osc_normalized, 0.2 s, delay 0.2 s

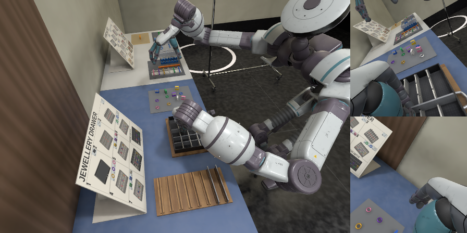R 746 -274 234, 0 0 -100, 100 0 0, 119, tips 21 -14 152, 30 130 154, 6 130 155. L 775 75 45, -3 -8 -100, -8 99 -7, 0, tips 21 -50 153, 25 -68 154, 9 -56 78. Base. Camera 966 719 742, -17 -71 -68, -96 28 -5

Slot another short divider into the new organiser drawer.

[0.000, 0.000, 0.000, 0.000, 0.000, 0.000, -1.00, 0.000, 0.000, 0.000, 0.000, 0.000, 0.000, 0.000, 0.000, 0.000, -0.003, -0.002, -0.014, 0.000, 0.000, 0.000, 1.00, 0.000, 0.000, 0.000, 0.000, 0.000, 0.000, 0.000, 0.000, 0.000, 0.000, 0.000, 0.000]
